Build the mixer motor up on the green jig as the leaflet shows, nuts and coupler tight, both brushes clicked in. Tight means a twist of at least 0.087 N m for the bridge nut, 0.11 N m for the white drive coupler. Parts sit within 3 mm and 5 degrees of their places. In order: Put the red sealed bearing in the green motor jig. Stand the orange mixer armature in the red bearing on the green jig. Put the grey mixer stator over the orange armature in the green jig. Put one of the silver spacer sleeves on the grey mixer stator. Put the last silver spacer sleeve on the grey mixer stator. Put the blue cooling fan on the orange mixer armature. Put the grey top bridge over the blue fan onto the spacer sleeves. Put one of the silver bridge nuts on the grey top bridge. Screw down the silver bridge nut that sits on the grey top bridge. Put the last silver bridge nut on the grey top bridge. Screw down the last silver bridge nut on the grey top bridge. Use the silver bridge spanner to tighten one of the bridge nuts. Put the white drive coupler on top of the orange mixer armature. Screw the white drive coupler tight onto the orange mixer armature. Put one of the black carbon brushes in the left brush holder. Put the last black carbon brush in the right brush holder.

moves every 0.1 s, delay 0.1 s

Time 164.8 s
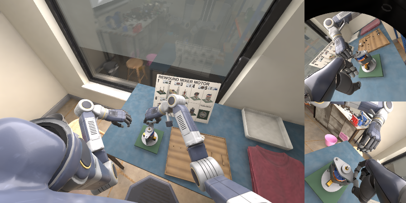C551 R499657335500600500401500511000t514537606i521557609m506545572r490541564l478540557e547621264 L460652329521598503403521488019t515470625i521436625m504435626r488435622l472433609e451634264

Rt504504498
Rt502499500i499500499
Rt502498500i499504500
Rt502497500i499505500
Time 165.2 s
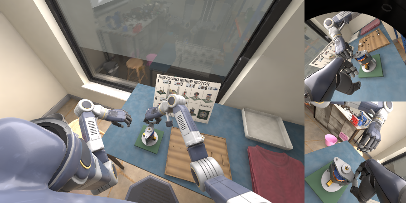C551 R499657335500600500401500511000t518536605i519557608m506545572r490541564l478540557e547621264 L460652329521598503403521488019t515470625i521436625m504435626r488435622l472433609e451634264

Rt498497500i501504500
Rt493499500i506500500
Rt489501500i509497500
Rt490503500i508496500
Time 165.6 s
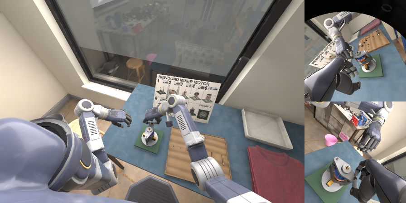C551 R499658335500600500401500511004t515533605i522561608m506545572r490541564l478540557e547621264 L459652329521598503403521488019t515470625i521436625m504435626r488435622l472433609e451634264

Rt495504500i504495499
Rt501505500i499494499
Rt505507499i496493498
Rt506505499i496494498
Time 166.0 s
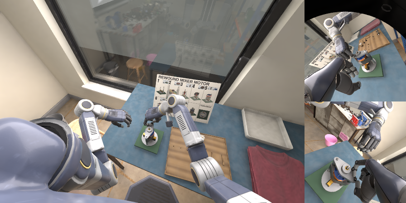C551 R499658335500600500401500511000t508538605i527555607m506545572r490541564l478540557e547621264 L459652329521598503403521488019t515470625i521436625m504435626r488435622l472433609e451634264

hold
Ri497496498
Rt505503498i496496498
Rt506503498i496497498
